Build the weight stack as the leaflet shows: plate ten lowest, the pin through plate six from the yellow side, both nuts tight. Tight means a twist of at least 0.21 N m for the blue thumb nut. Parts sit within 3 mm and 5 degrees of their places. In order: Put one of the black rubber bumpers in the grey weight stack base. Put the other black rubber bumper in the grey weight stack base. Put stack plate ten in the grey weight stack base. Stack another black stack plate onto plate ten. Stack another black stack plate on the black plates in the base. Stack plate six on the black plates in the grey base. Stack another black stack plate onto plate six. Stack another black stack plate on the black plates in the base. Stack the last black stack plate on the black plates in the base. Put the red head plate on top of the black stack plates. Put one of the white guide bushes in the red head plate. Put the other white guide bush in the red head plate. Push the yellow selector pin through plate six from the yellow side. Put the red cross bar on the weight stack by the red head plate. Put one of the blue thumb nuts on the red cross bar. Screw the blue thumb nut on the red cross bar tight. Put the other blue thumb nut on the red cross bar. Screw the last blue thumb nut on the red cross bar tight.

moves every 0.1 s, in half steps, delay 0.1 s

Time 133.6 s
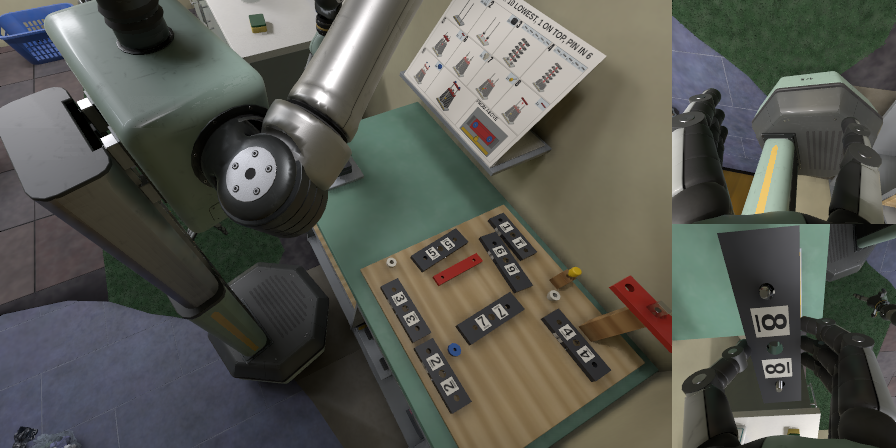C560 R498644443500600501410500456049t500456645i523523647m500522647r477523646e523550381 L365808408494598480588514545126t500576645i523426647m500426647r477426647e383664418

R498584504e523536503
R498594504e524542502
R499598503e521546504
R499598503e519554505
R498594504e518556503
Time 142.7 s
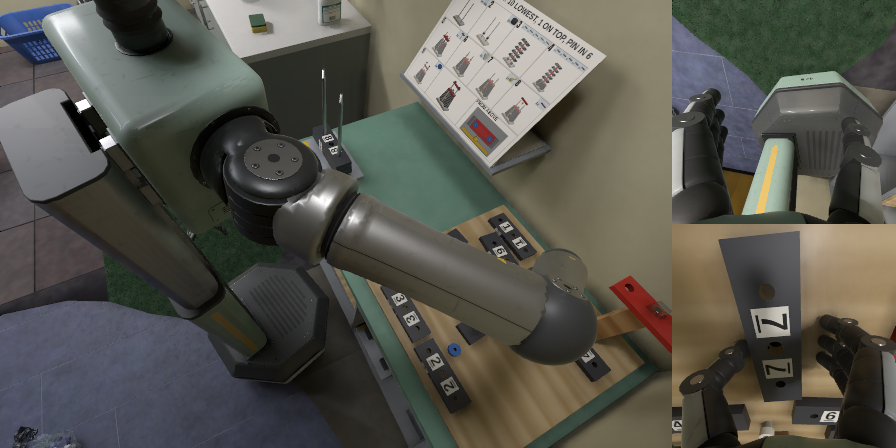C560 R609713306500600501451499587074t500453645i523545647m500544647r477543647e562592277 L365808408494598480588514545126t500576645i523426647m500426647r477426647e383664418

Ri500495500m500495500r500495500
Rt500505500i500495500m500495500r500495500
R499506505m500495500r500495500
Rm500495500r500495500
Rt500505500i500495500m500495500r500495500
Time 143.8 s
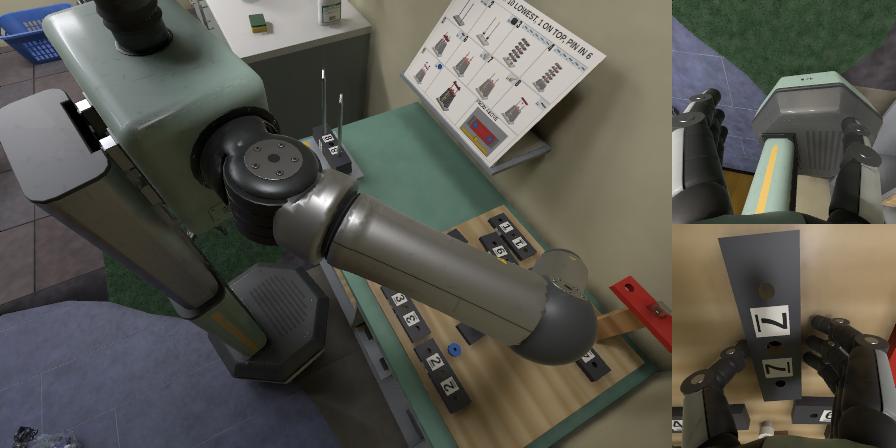C560 R609713306500600502451498587060t500454645i523537647m500531647r477527647e563592277 L365808408494598481588514545126t500576645i523426647m500426647r477426647e383664418

Ri500495499m500494499r500494499
Ri500495500m500494500r500494500
Ri500495500m500496500r500499500
Rm500496500
Rt500501500i500495500m500495500
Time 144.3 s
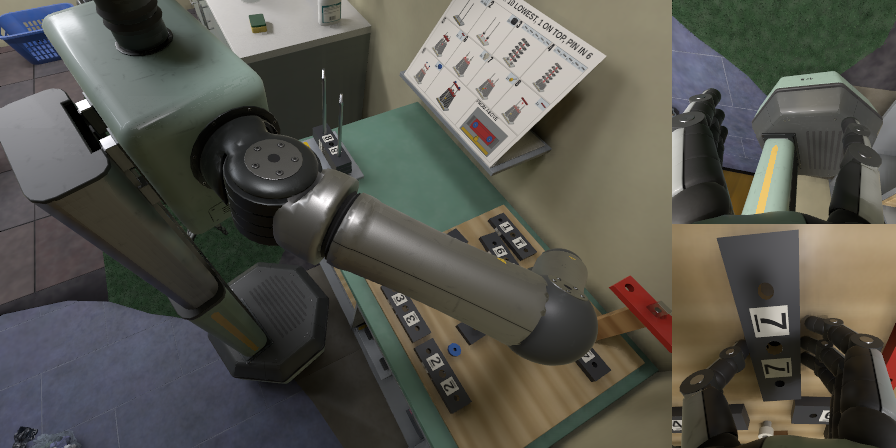C560 R609713306500600502451498587053t500453645i523530646m500524647r477525647e562592277 L365808408494598480588514545126t500576645i523426647m500426647r477426647e383664418

Ri500495500m500499500
Ri500495500m500501500
Ri500495500
Ri500495500
hold
Ri500495500
Ri500495500
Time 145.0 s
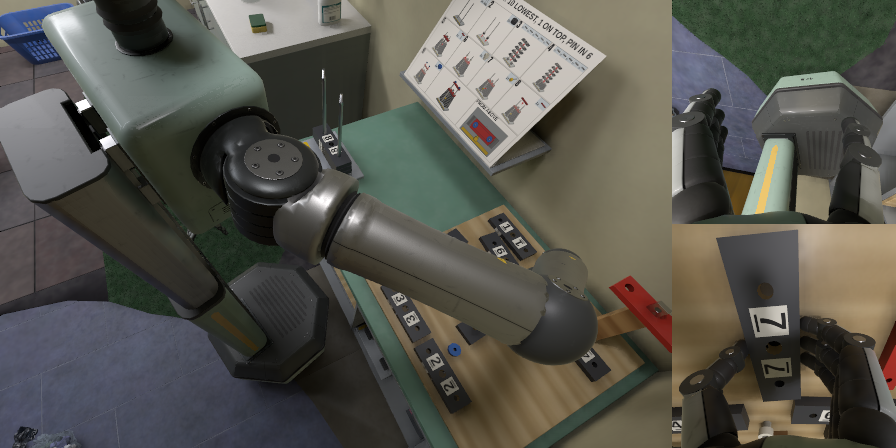C560 R609713306499600502451498587055t500453645i523524647m500525647r477525647e563592277 L365808408494598480588514545126t500576645i523426647m500426647r477426647e383664418

Ri500494500
hold
Ri500494500
Ri500493499
hold
Rt500507500i500495498m500497499r500497499
Rt500517499i500490497m500492498r500492498
Rt500526496i500486495m500488496r500488496
Rt500528496i500485495m500488497r500487496
Ri500483495m500487496r500486496
hold
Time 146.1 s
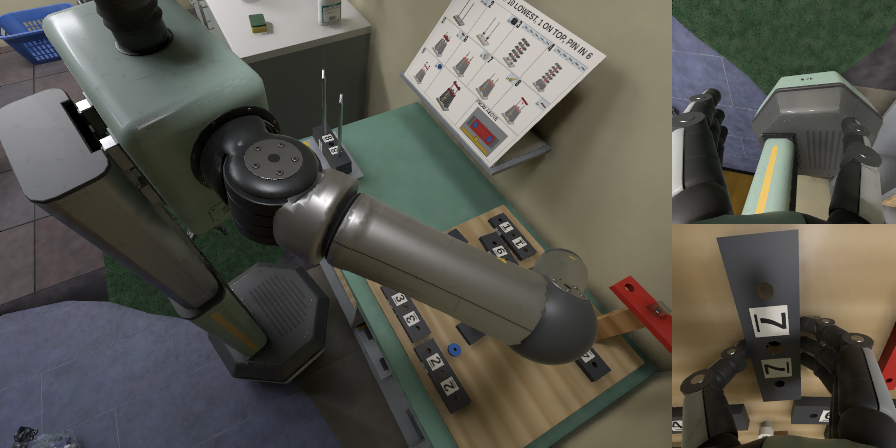C560 R609713306500600502451498587049t500455644i523523647m500522646r477523646e563592277 L365808408494598480588514545126t500576645i523426647m500426647r477426647e383664418

hold
R498498501
R499488503
R495468508500498500500
R489448521500494500500
R474436546499486498500
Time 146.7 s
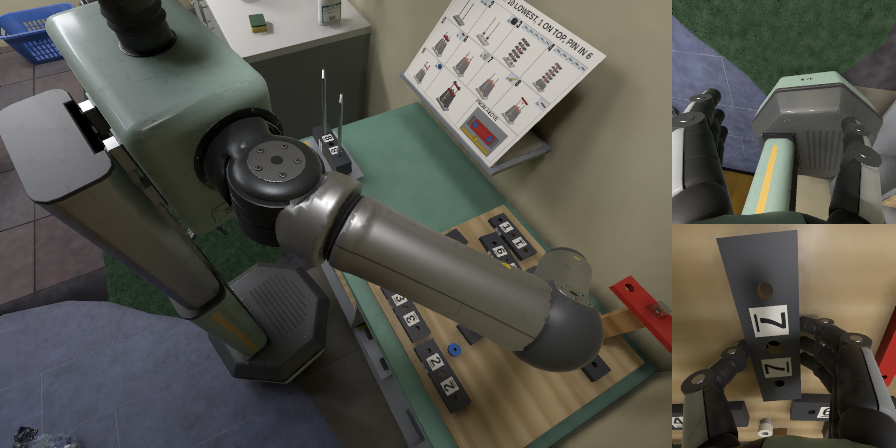C560 R609709307499600502449498586050t500455645i523522647m500522646r477523646e562590274 L365808408494598481588514545126t500576645i523426647m500426647r477426647e383664418

R460428566499480498500
R454430579499476498500
R450436584500474500500
R447442586498474501500e509480511
R444442590498472501500e510478520
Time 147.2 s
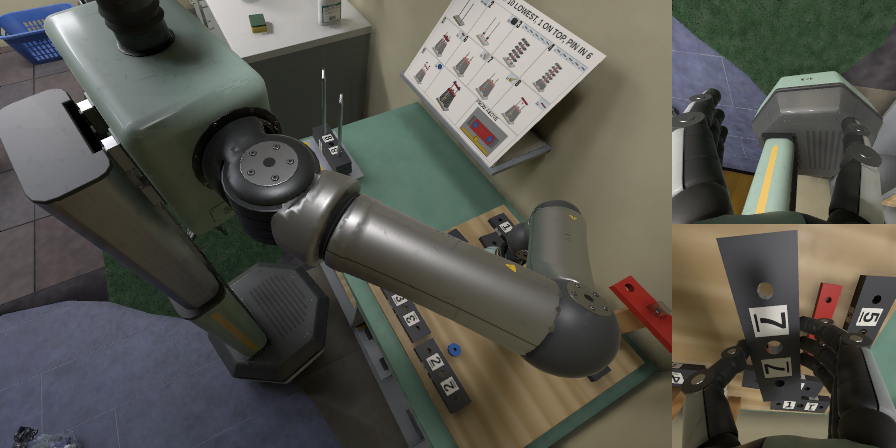C560 R596692327499600502432498573049t500455645i523522647m500522646r477523647e562584275 L365808408494598480588514545126t500576645i523426647m500426647r477426647e383664418

R444444590499472498500e510480520
R444446585499474498500e510480524 Le491492520
R444446585500474500500e510478532
R443444588500472500500e510480536
R442446586499472498500e510478540
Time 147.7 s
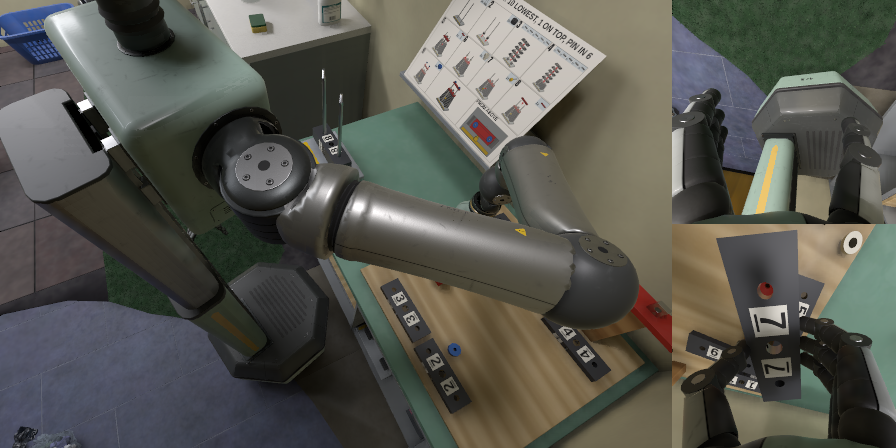C560 R581678350499600502415498553049t500455645i523522647m500522646r477523647e567579287 L365808408494598480588514545126t500576645i523426647m500426647r477426647e383664418

R442448586499474498500e509476546
R442448586500474500500e507468547
R440446587498472501500e505458558
R442446586499474498500e500450558
R444450585499474498500e495446557
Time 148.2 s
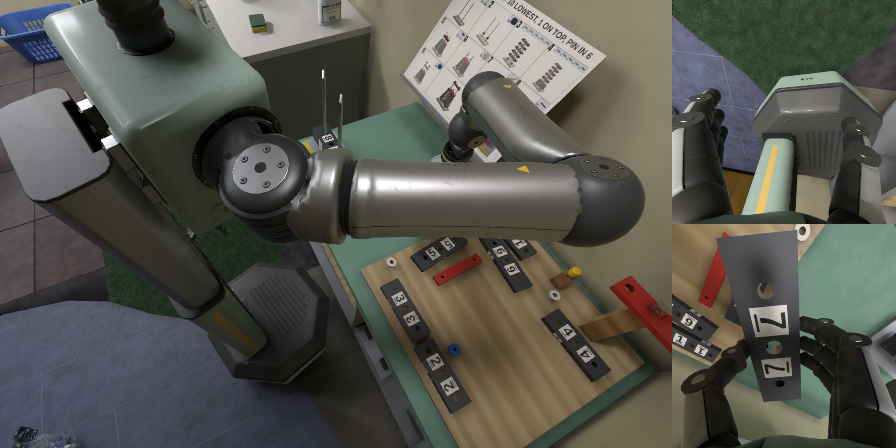C560 R565665373500600501405499530049t500455645i523522647m500522646r477523647e569569308 L365808408494598480588514545126t500576645i523426647m500426647r477426647e384664418

R444448585500472500500e488446558
R443446588500472500500e486452558
R443444588500474500500e476440561
R445446587499474498500e472442559
R446444589499472498500e470454558
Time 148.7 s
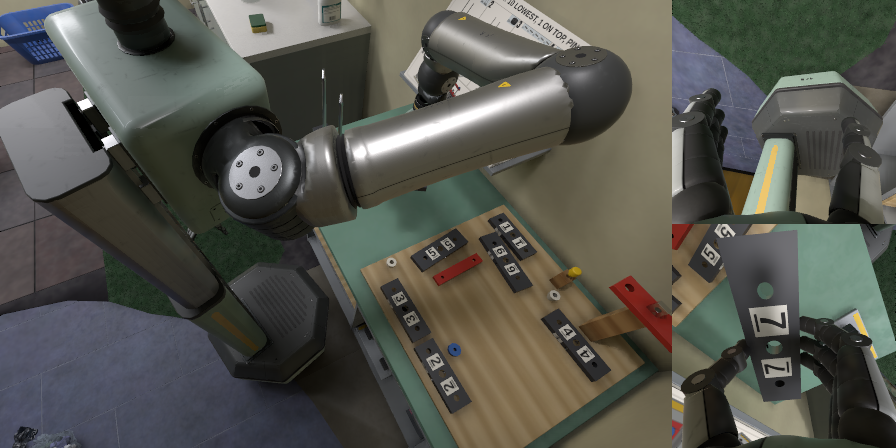C560 R549652395500600501400500505049t500455645i523522647m500522646r477523647e563555332 L365808408494598480588514545126t500576645i523426647m500426647r477426647e383664418

R444444590500472500500e469462554
R444444592500472500500e465462551
R444448590499472498500e461464552
R442448591501472497500e447450551
R440452590502472499500e440446548
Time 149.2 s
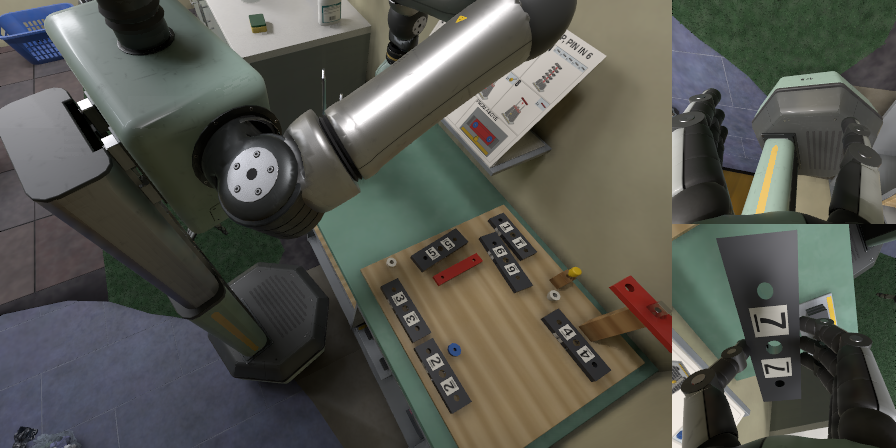C560 R534638419500600500402500478049t500455645i523522647m500522646r477523647e549545355 L365808408494598480588514545126t500576645i523426647m500426647r477426647e383664418

R440456587500474500500e442460547
R438462587500476500500e443474546
R437474585499478498500e442484544
R435482581501482497500e442492544
R440492567e456496531
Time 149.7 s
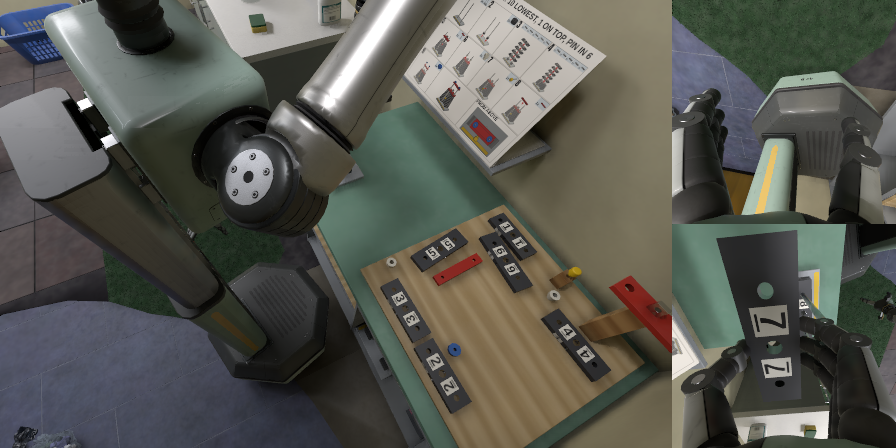C560 R516630441500600500409500457049t500455645i523522647m500522646r477523647e528541374 L365808408494598480588514545126t500576645i523426647m500426647r477426647e383664419

R453498549502498499500e474496515
R474500530e496494500
R490500515500500500500e510492489
Re519488481
hold
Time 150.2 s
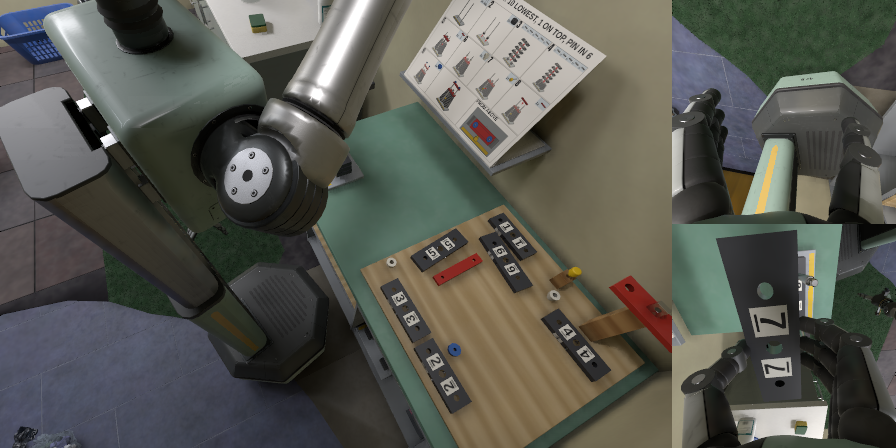C560 R509630448500600500410500456049t500455645i523522647m500522646r477523647e520543380 L365808408494598480588514545126t500576645i523426647m500426647r477426647e383664418

hold
hold
R491496501
R481498495
R465500488
R453502484502502499500
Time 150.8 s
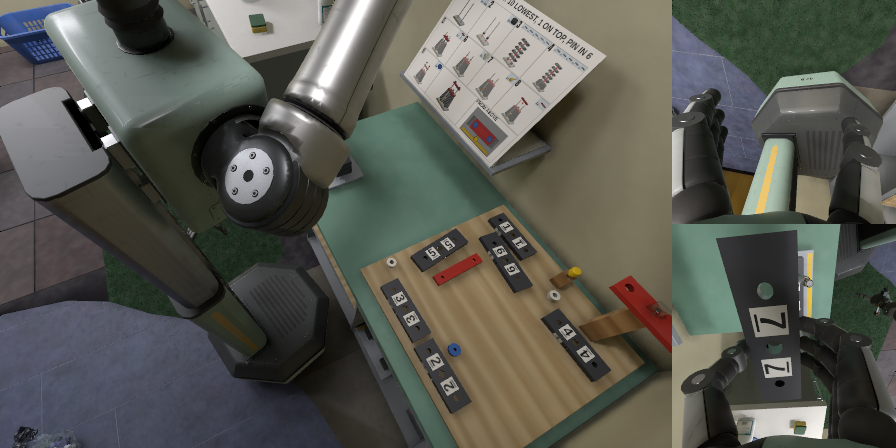C560 R506631447500600500410500456049t500455645i523522647m500522646r477523647e521543379 L365808408494598480588514545126t500576645i523426647m500426647r477426647e383664418

R456510485
R469516491
R485524498498500501500
R497532502e523504488
R502534503e523504488
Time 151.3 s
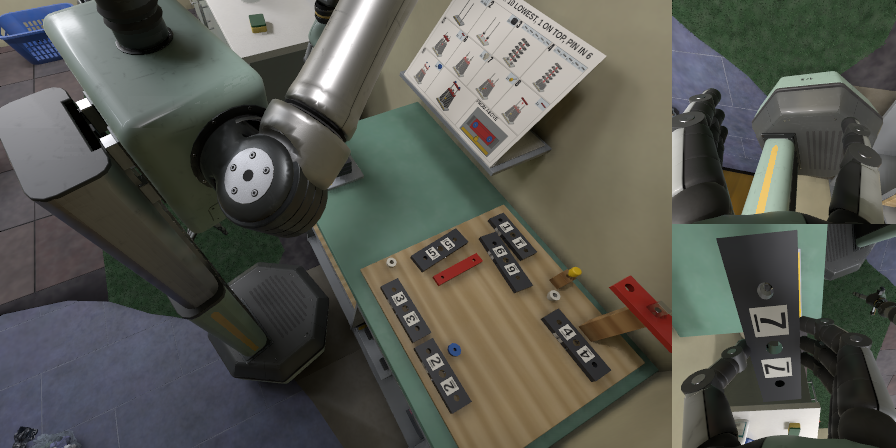C560 R497636443500600501410500457049t500455645i523522647m500522646r477523647e522546380 L365808408494598480588514545126t500576645i523426647m500426647r477426647e383664418

R500534504e526508489
R499546505e528518492
R500560504e527524495
R500576504e527532498
R499586503t500527495i500485495e526540501
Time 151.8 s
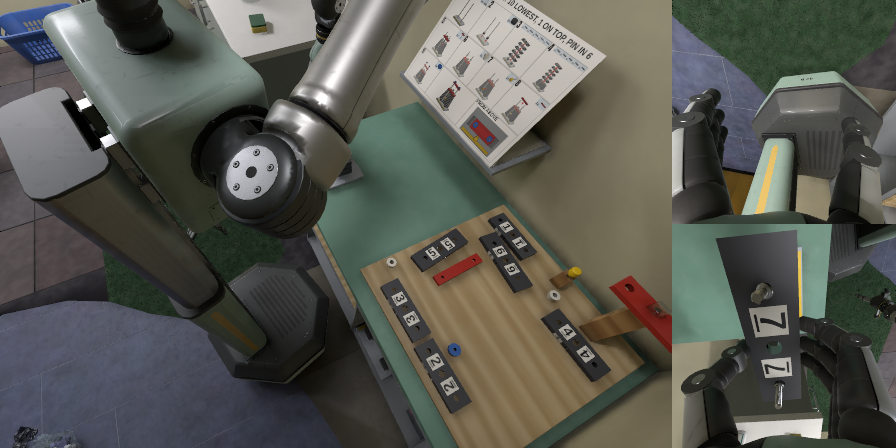C560 R498650443500600500410500457049t500455645i523522647m500522646r477523647e524555383 L365808408494598480588514545126t500576645i523426647m500426647r477426647e383664418

R499590503e524546502
R499592503e520546502
R498592504e517546501
R499590505e516546500
R500588504e521560497
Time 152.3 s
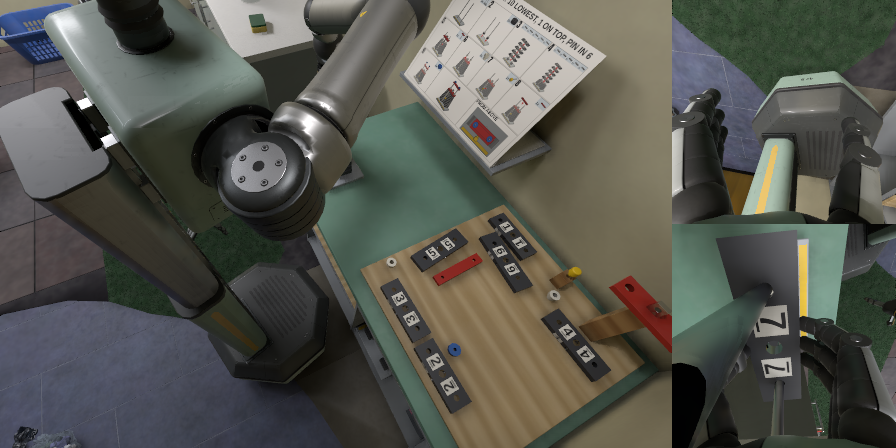C560 R498676443500600500410500457049t500455645i523522647m500522646r477523647e523571388 L365808408494598480588514545126t500576645i523426647m500426647r477426647e383664419

R500582504
R500564504
R500546504e522532489
R501526506e526520485
R501510506e526510485 Le491492517
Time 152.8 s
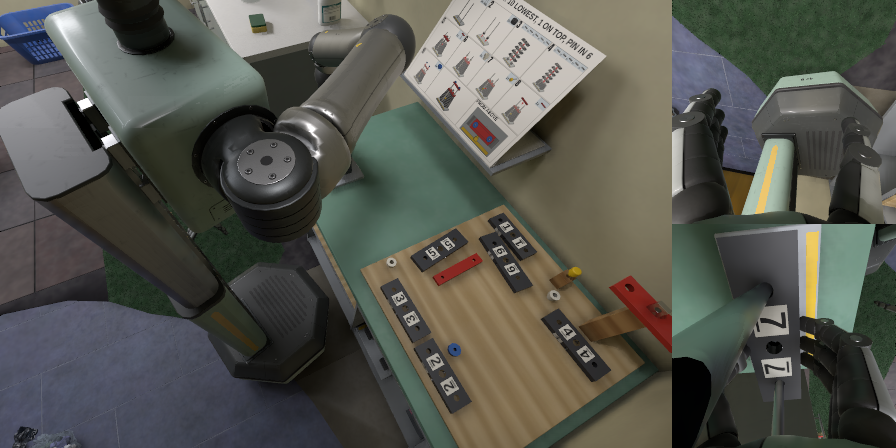C560 R498694443500600500410500457049t500455645i523522647m500522646r477523647e522586389 L365808408494598480588514545126t500576645i523426647m500426647r477426647e383664419

R500502504e526494485
hold
hold
hold
R500508504t500520497i500489497m500491497r500489497
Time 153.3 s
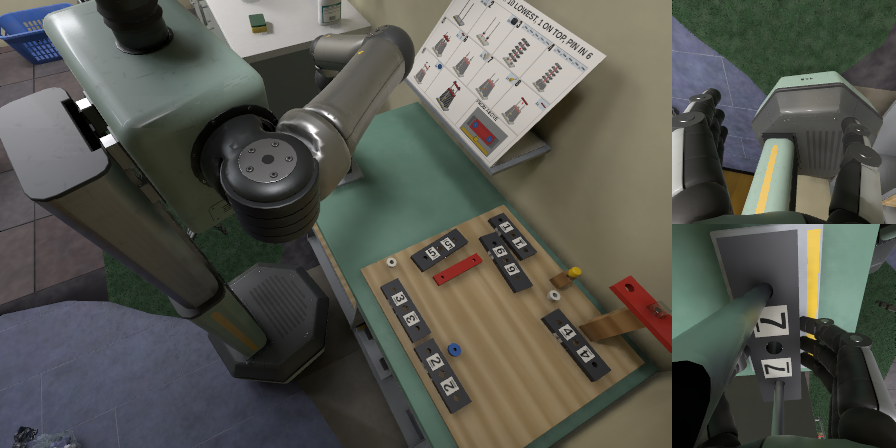C560 R498695443500600500410500457049t500455645i523522647m500522646r477523646e523586389 L365808408494598480588514545126t500576645i523426647m500426647r477426647e384664418

Rt500507499i500496499m500497499r500496499
Rt500499500i500501500m500501500r500501500
R501506506
Ri500501500m500501500r500501500
Rt500500501i500501500m500501500r500501500
Rt500498500i500503500m500503500r500503500
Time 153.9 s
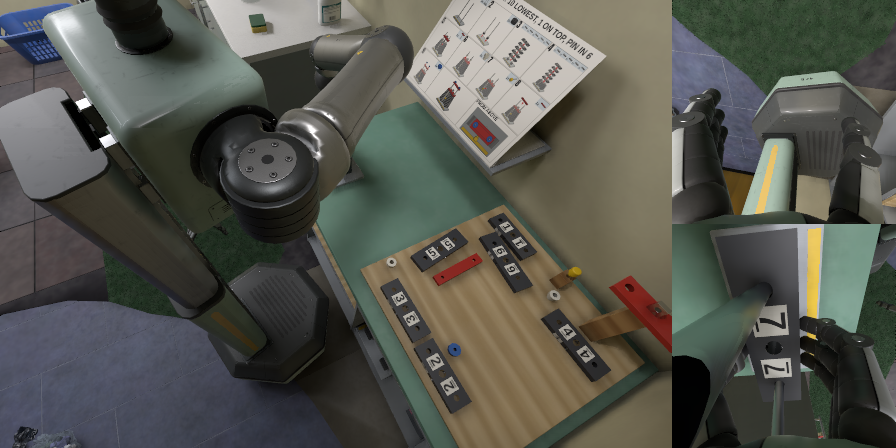C560 R498695443500600500410501457054t500453645i523525647m500524646r477525647e523587389 L365808408494598480588514545126t500576645i523426647m500426647r477426647e384664418

Rt500494500i500509500m500510500r500509500
Rt500491500i500514500m500516500r500515500
Ri500516499m500518500r500518500
Rt500495500i500514499m500514500
Rt500499500m500508500
Rt500501500
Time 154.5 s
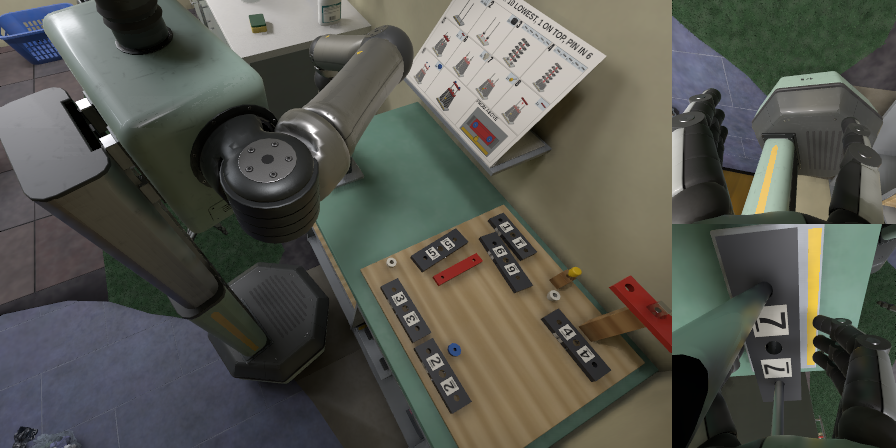C560 R498695443501600500410501457082t500444645i523543647m500544646r477544647e522587389 L365808408494598481588514545126t500576645i523426647m500426647r477426647e383664418

Rt500502500
Rt500503500
R500500504t500504500
R500492504t500504500
R500472504t500504500
R499450503
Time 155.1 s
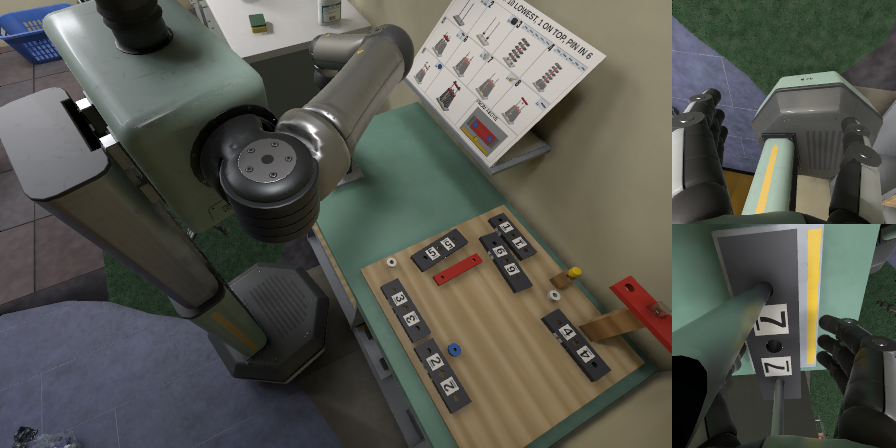C560 R498693443501600500410501457080t500448645i523545646m500545646r477545647e523585388 L365808408494598480588514545126t500576645i523426647m500426647r477426647e383664418

R499422503t500503500
R500400504t500503500
R501388506
R500384504e527410467
R500382504e522410466
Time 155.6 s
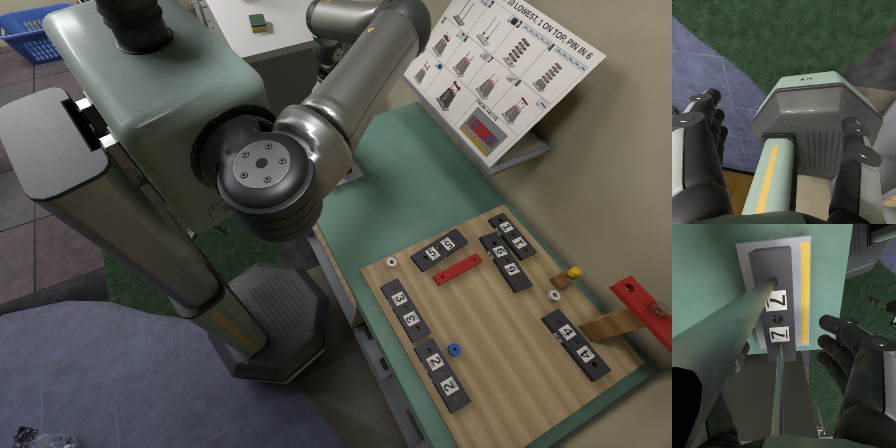C560 R498668443501600501410501457076t500452645i523545646m500545646r477545647e527567385 L365808408494598480588514545126t500576645i523426647m500426647r477426647e383664418

R500384504e512400462
R507396496e514406457
R516412484e522414447
R529452464e543436436
R544488445e568460427
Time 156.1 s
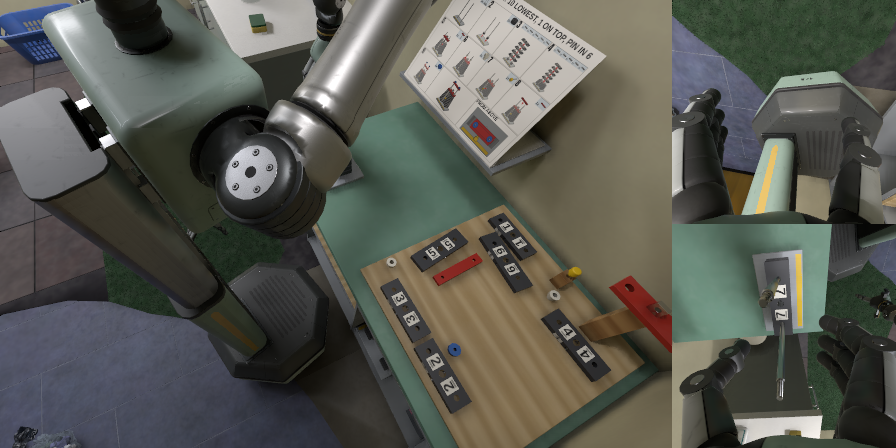C560 R500639440501600501410501457076t500452645i523545646m500545646r477545647e528546377 L365808408494598481588514545126t500576645i523426647m500426647r477426647e383664418

R557518431e585486421
R563534427e588500417
R569542428e584506414
R570542434e576508412
R572542441e571516413
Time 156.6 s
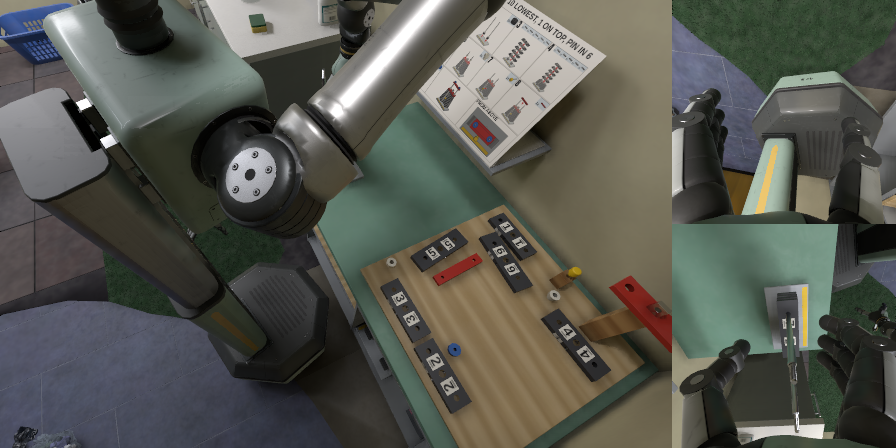C560 R516645420500600501410501457076t500452645i523545646m500545646r477545647e546547361 L365808408494598481588514545126t500576645i523426647m500426647r477426647e383664418

R572542445e568526415
R556534462
R536524478
R515512493
hold
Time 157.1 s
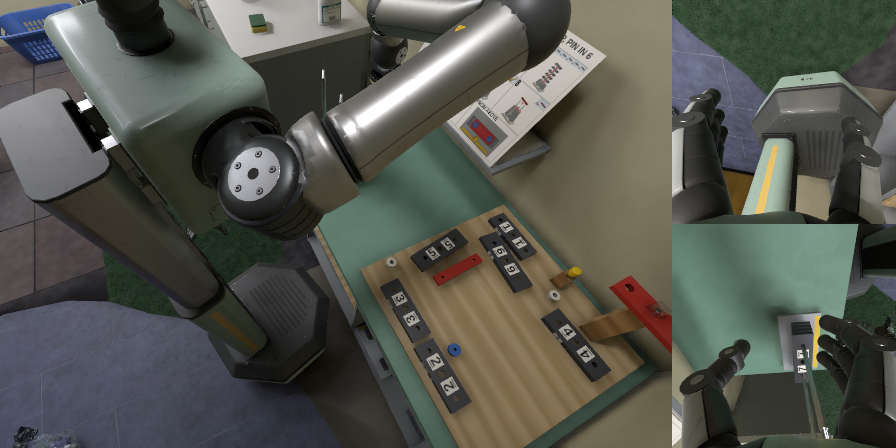C560 R530653408500600500410500457076t500452645i523545646m500545646r477545647e555552351 L365808408494598481588514545126t500576645i523426647m500426647r477426647e383664419

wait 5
R502504503
hold
hold
hold
R500502504 B500497505
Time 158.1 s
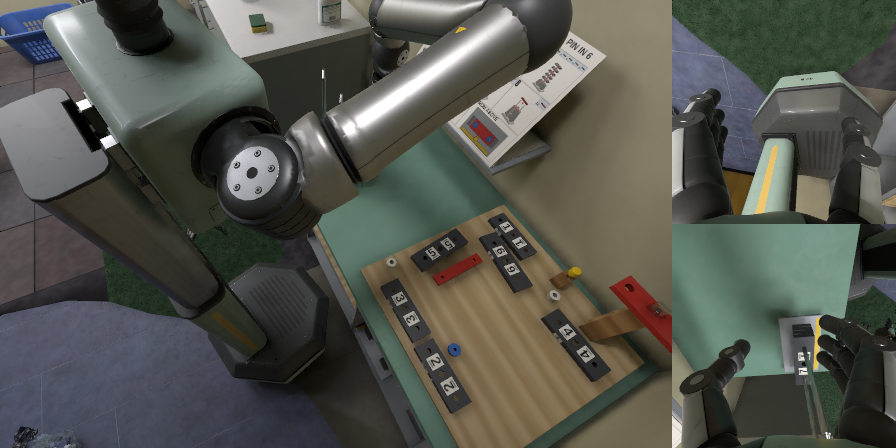C560 R531653408500600500410500457076t500452645i523545646m500545646r477545647e555552350 L365808408494598481588514545126t500576645i523426647m500426647r477426647e383664419

B500490518
B500480536
B500472551
B501467559
L503506501 B501466561
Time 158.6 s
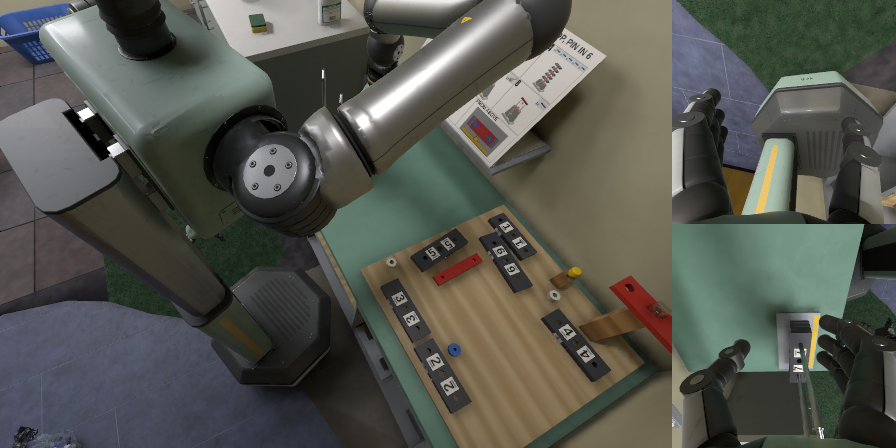C560 R527653413501600500415501447076t500452645i523545646m500545646r477545647e561552359 L363809393497598480582514555126t500576645i523426647m500426647r477426647e380664404

B501469555
L500506504 B500477542
B500487524
hold
L491516501
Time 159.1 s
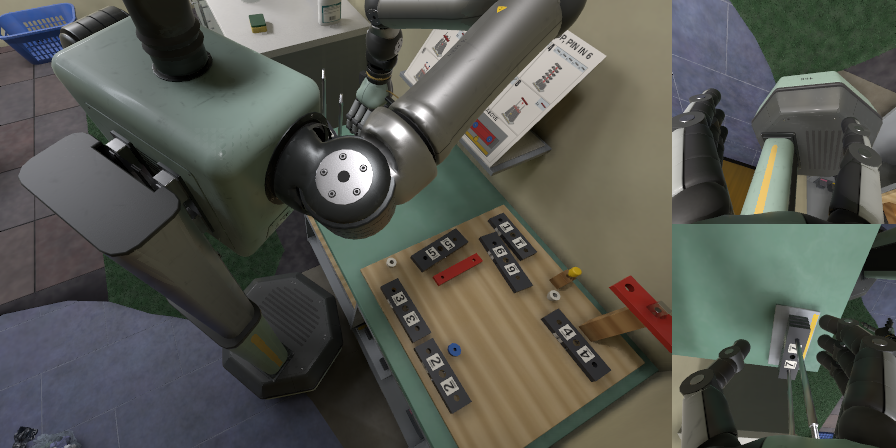C560 R527654418500600500424500435076t500452645i523545646m500545646r477545647e564552369 L366807374499598480573514567126t500576645i523426647m500426647r477426647e380664390

L495514499
hold
hold
hold
hold
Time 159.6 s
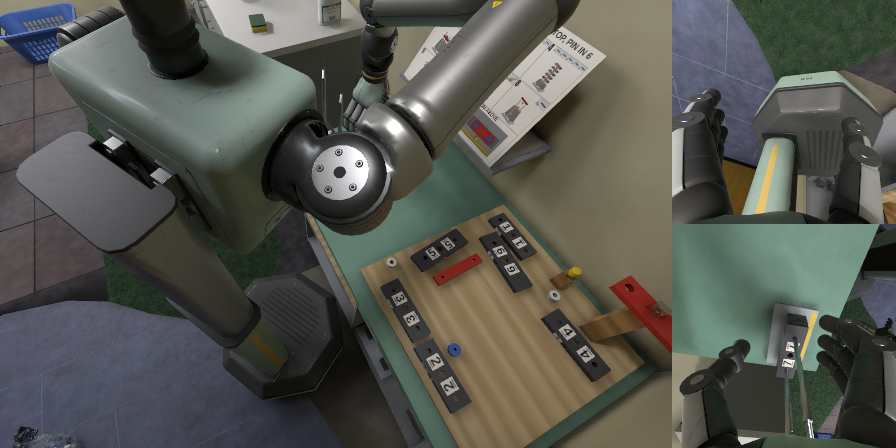C560 R526653418500600500424500435076t500452645i523545646m500545646r477545647e565552368 L366808374500598480573514567126t500576645i523426647m500426647r477426647e380664389

hold
hold
hold
R511510491
R524516478
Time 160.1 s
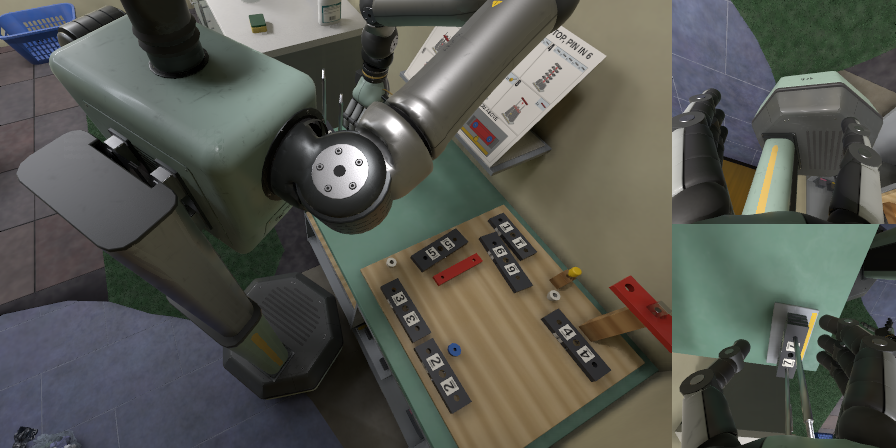C560 R526653418500600500424500435076t500452645i523545646m500545646r477545647e566552367 L366808374500598480573514567126t500576645i523426647m500426647r477426647e380664390

R546528460
R565536445500502500500
R575542434500504500500
R576544433500506500500e562516405
R578546432500508500500
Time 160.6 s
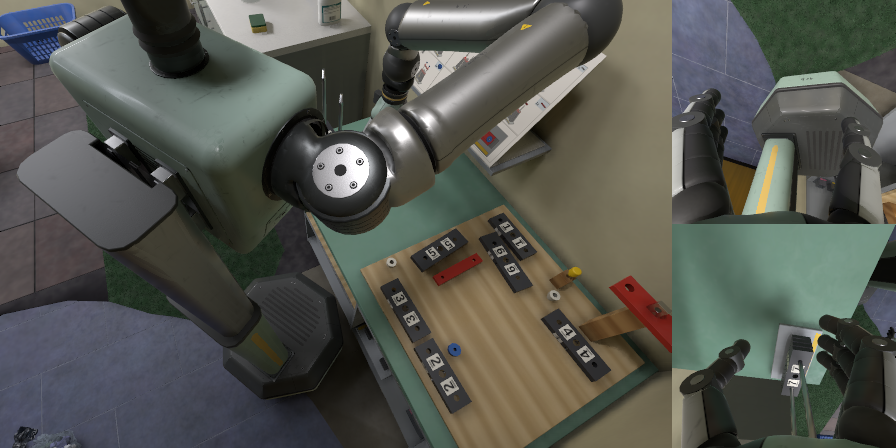C560 R541662404500600501423500436076t500452645i523545646m500545646r477545647e579557351 L366808374500598480573514567126t500576645i523426647m500426647r477426647e380664389

R576544433499510498500
R578544432497512499500e551546390
R579544434500512500500e544554383
R583546432500512500500e538560372
R583544432499510498500
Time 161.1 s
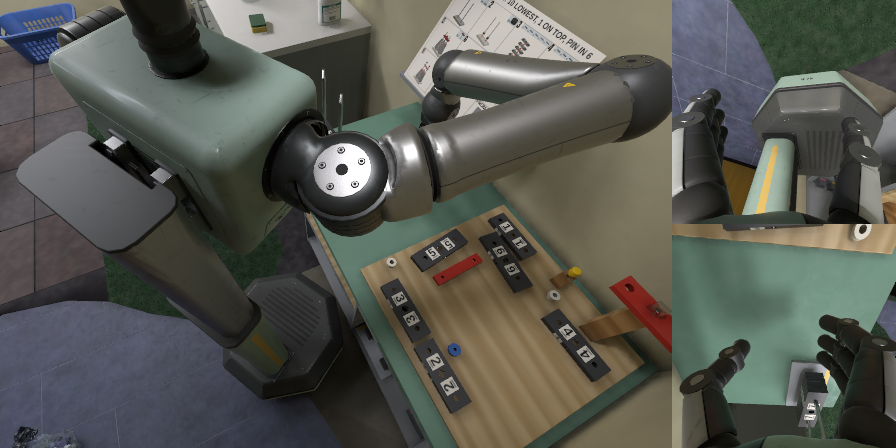C560 R563673384500600501417500444076t500452645i523545646m500545646r477545647e590569326 L366808374500598480573514567126t500576645i523426647m500426647r477426647e380664390

R580544435499510498500e515546386
R581542440499510498500e506544394 Le491492512
R585542444499510498500e500534407
R587542447500510500500e495532414
R590542453500512500500e494530429
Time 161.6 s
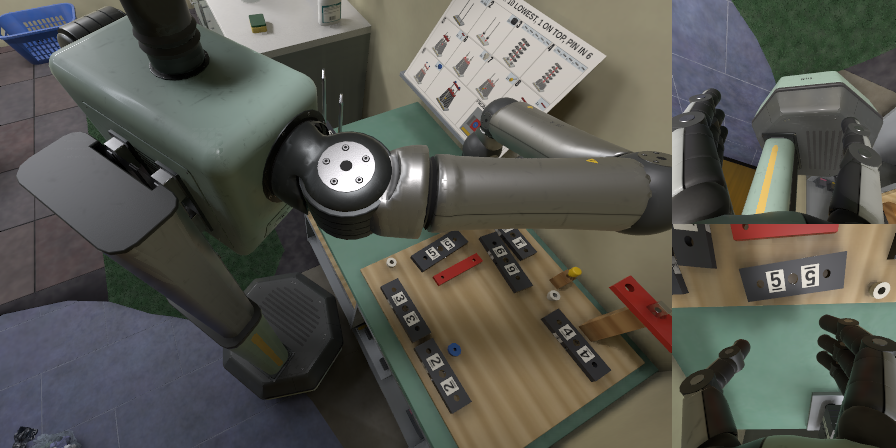C560 R586685366500600500412500452076t500452645i523545646m500545646r477545647e592579304 L366808374500598480573514567126t500576645i523426647m500426647r477426647e380664390

R593542453499512498500
R598542453499512498500
R599542455502510499500
R600542456501510497500
R593540460499508498500
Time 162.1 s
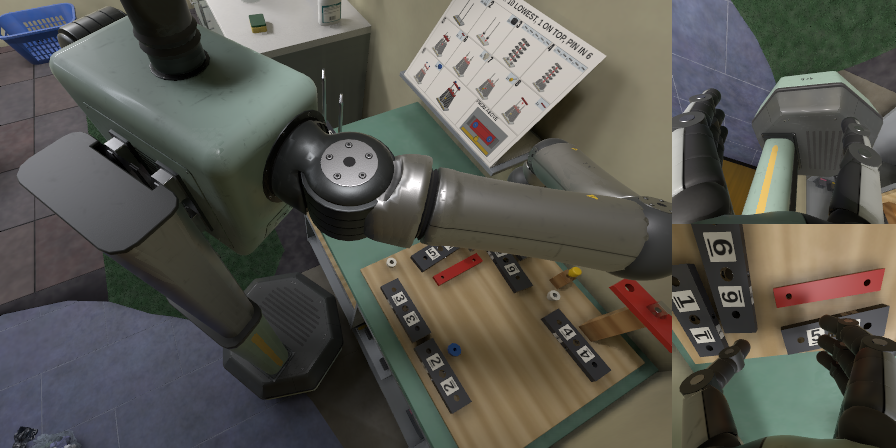C560 R612696353500600500408500461076t500452645i523545646m500545646r477545647e591584297 L366808374500598480573514567126t500576645i523426647m500426647r477426647e380664390

R576532471500506500500
R558524479500504500500
R535514488
R514508496
R503504501
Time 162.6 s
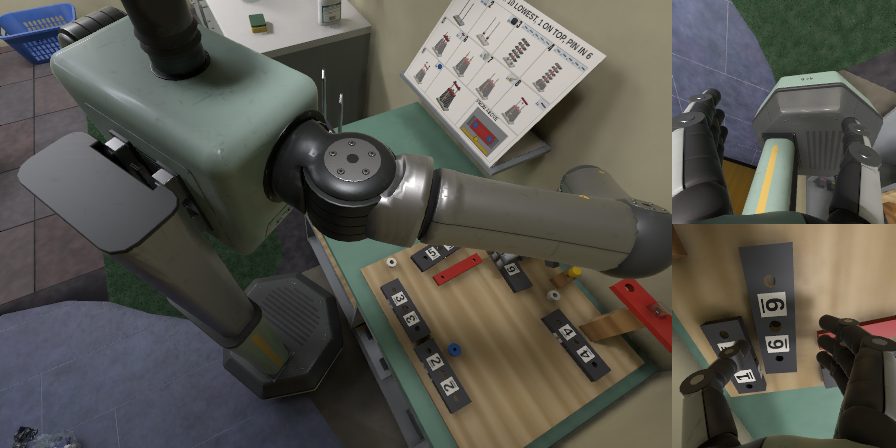C560 R629702346499600500406500465076t500452645i523545646m500545646r477545647e592587300 L366808374500598480573514567126t500576645i523426647m500426647r477426647e380664390

hold
hold
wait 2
R497500502
hold
hold
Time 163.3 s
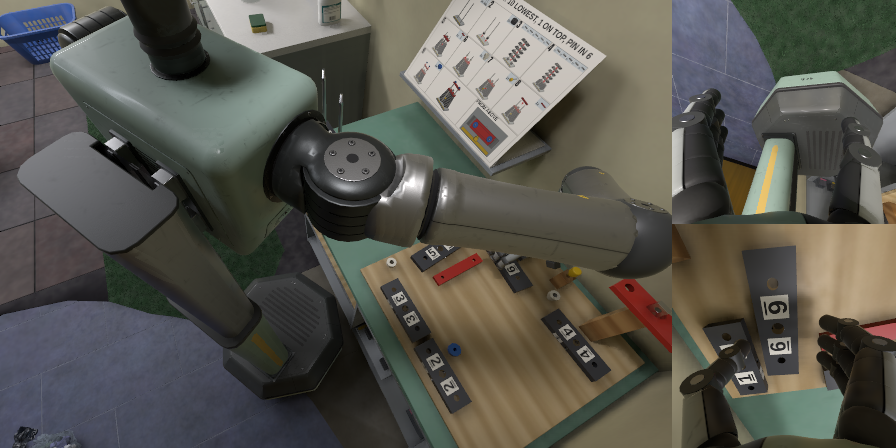C560 R629702346500600500406500465076t500452645i523545646m500545646r477545647e592587299 L366808374500598480573514567126t500576645i523426647m500426647r477426647e380664390

hold
R498510501
R498520501
R498532501498500501500
R497542502499500503500
R497544502499500503500
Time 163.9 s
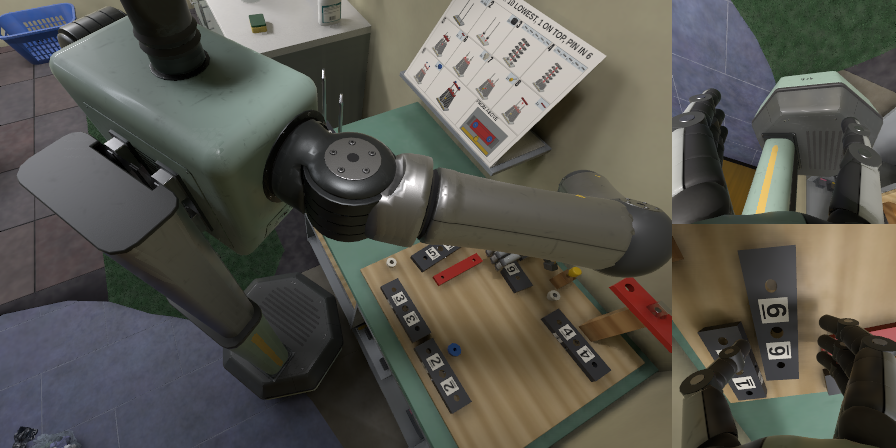C560 R629707345499600500406499465076t500452645i523545646m500545646r477545647e592590302 L366808374500598480573514567126t500576645i523426647m500426647r477426647e380664390

R498538501
R499524503
R497514502
hold
Rr500503500
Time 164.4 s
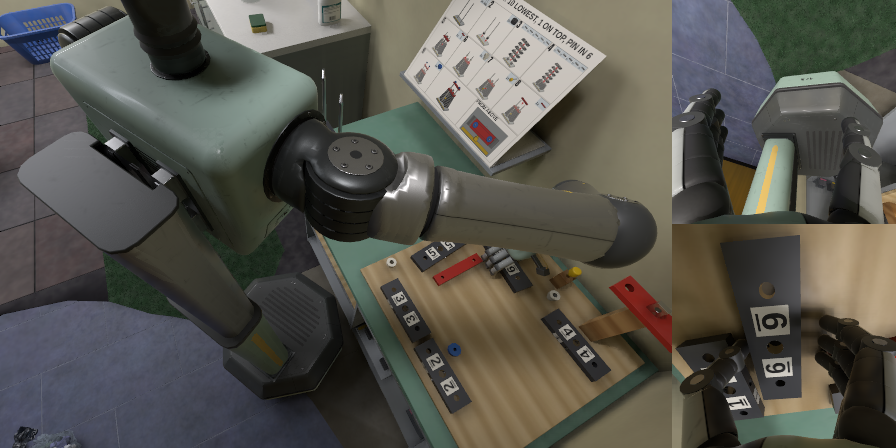C560 R629713346498600500406498465075t500453645i523545646m500545646r477543647e592592305 L366808374500598480573514567126t500576645i523426647m500426647r477426647e380664390

R498506501t500501500i500498500m500498500r500499500
Rt500504500i500495500m500495500r500495500
Rt500505500
Rt500505500i500495500m500495500r500495500
Rt500505500i500495500m500495500r500495500
Rt500505500i500495500m500495500r500495500
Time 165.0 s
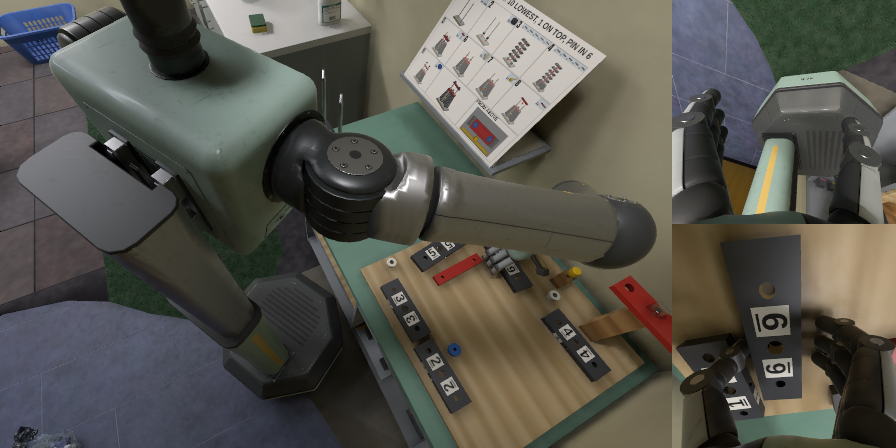C560 R629713346499600500406499465069t500453645i523540646m500540646r477538647e592592305 L366808374500598480573514567126t500576645i523426647m500426647r477426647e380664390

Rt500506500i500495500m500495500r500495500
Ri500495500m500495500r500495500
Ri500495500m500495500r500495500
R496504500i500495500m500495500r500495500
Ri500495500m500495500r500495500
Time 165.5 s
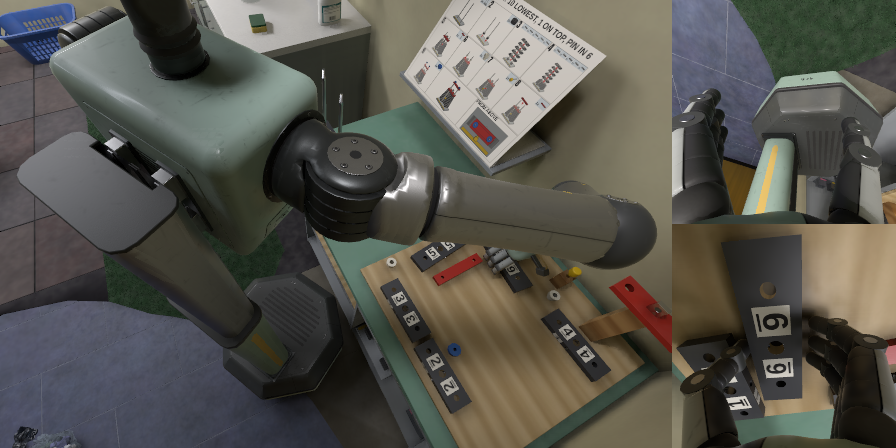C560 R629713346499600500406499465061t500454645i523533646m500533647r477531647e592592305 L366808374500598480573514567126t500576645i523426647m500426647r477426647e380664390

Rt500501500i500495500m500495500r500495500
Ri500495500m500495500r500495500
Rm500495500r500495500
Rt500501500i500495500m500495500r500495500
Ri500495500m500495500r500494500
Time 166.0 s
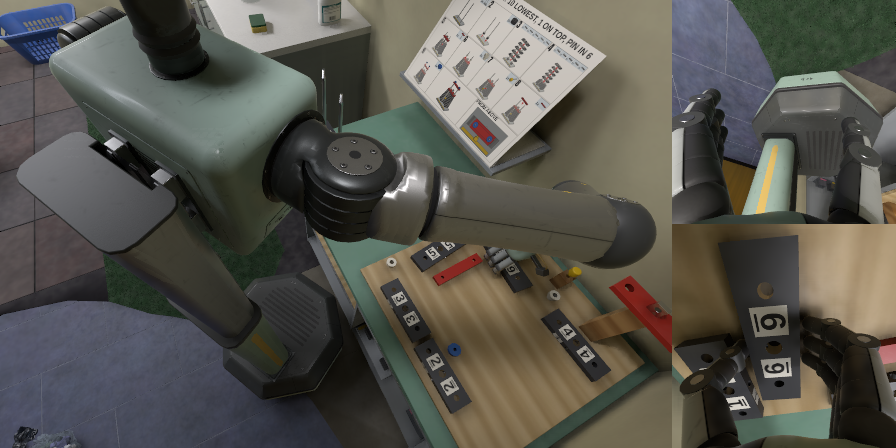C560 R628713345498600500406498465058t500453645i523527646m500529647r477527647e592592305 L366808374500598480573514567126t500576645i523426647m500426647r477426647e380664390

Rm500495500
Ri500496500m500495499r500494499
Rt500501500i500496500m500495500r500493499
Ri500501500m500495500
Ri500501500m500501500
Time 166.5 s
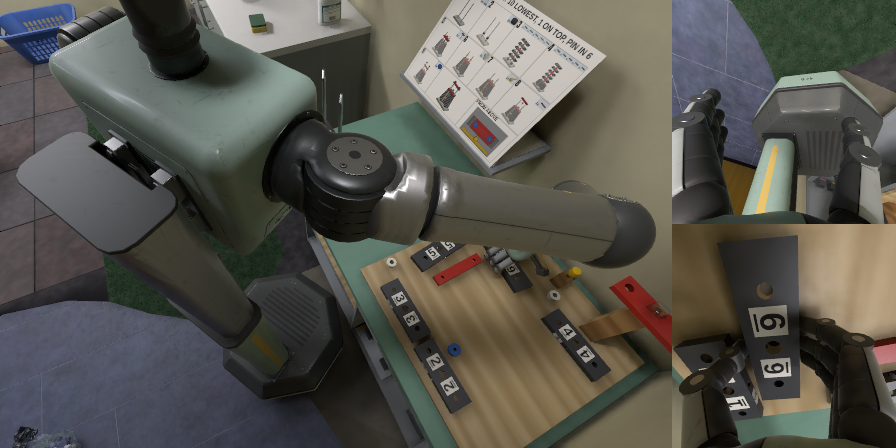C560 R628713345498600500406498465053t500453645i523523647m500523647r477523647e592592305 L366808374500598480573514567126t500576645i523426647m500426647r477426647e380664390

Rt500506500i500498499m500498499r500498499
Rt500516499i500492498m500493498r500494498
Rt500526497i500487497m500488497r500489497
Rt500528496i500486496m500486496r500486496
Ri500486496r500486496 L497512502
Rt500527495m500486496r500486496
hold
Ri500486496
R499504503
R499496503
R497486502
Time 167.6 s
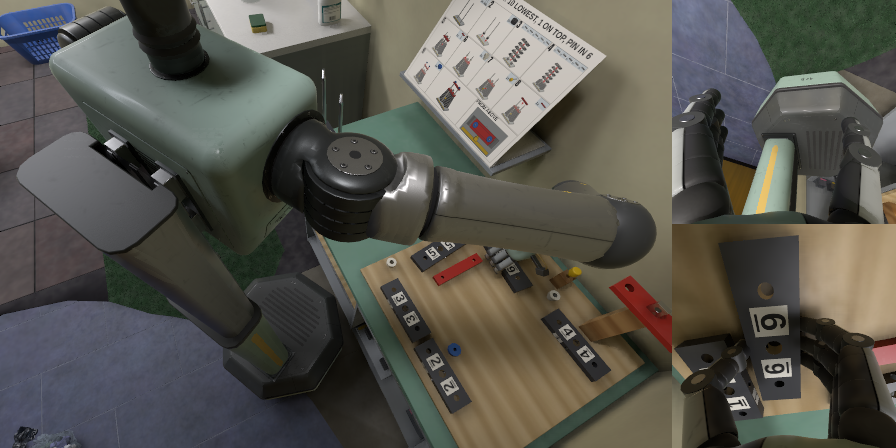C560 R628713345499600499406498465049t500455645i523523646m500522646r477523646e592592305 L365808374500598480573514567126t500576645i523426647m500426647r477426647e380664389

R491466505
R479444512
R451436523
R427430530
R415434537500498500500
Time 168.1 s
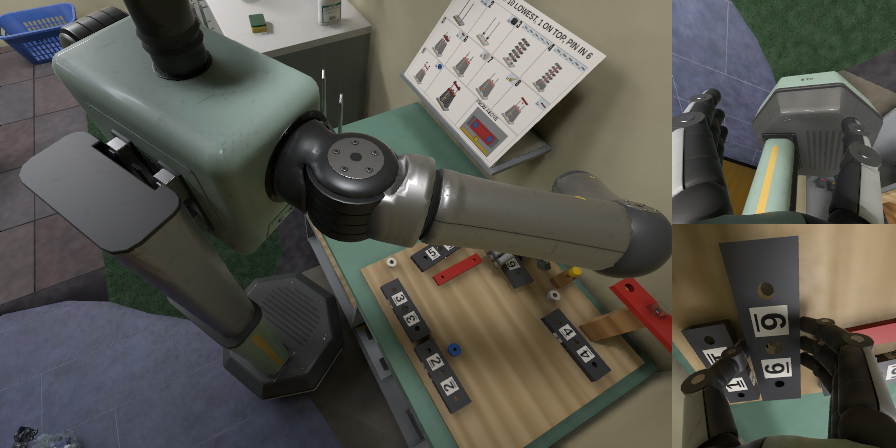C560 R621703348498600499406498465049t500455645i523523646m500522647r477523647e591587297 L365808374500598480573514567126t500576645i523426647m500426647r477426647e380664389

R414442543
R408448546500498500500
R409444550
R408444553500498500500
R410444556500498500500e505482520
